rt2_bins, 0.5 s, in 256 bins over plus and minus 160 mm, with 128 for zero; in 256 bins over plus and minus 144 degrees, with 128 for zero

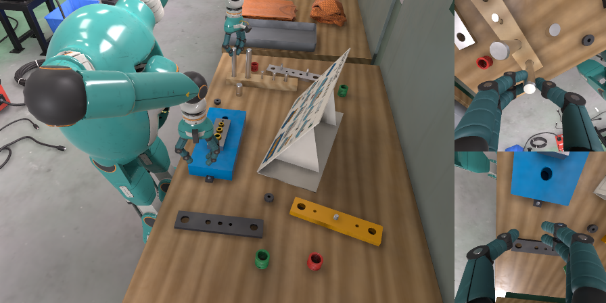R 331 -233 134, 0 0 -100, 96 27 0, 35, tips 0 -27 146, 12 25 147, -12 25 146. L 311 362 145, 0 0 -100, -57 -82 0, 10, tips 0 15 145, 12 -12 146, -12 -12 146. Base. Camera 544 -818 784, -16 69 -71, 98 21 -1

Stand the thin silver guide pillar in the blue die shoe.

0 128 128 128 128 128 128 184 128 128 128 128 128 128 128 128 128 128 126 162 128 128 128 255 128 126 126 128 130 127 128 130 127 128 128 128
